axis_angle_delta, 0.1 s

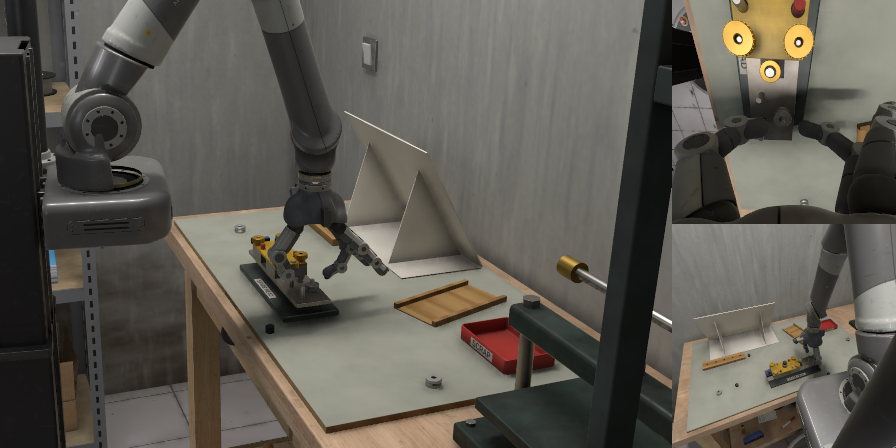R 425 9 80, 1 1 -100, 99 13 1, 36, tips 0 -31 158, 30 122 160, 0 28 160, -30 125 157. Base. Camera 54 -1498 707, 25 91 -32, 97 -25 3

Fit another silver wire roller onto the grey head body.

position: -0.1 -0.1 0.6; gripper: 3.6; thumb: 0.0 0.0 0.0; index: 0.0 0.4 -0.4; middle: 0.0 0.0 0.0; ring: 0.0 -0.1 0.1
base: 0.0 0.0 0.0
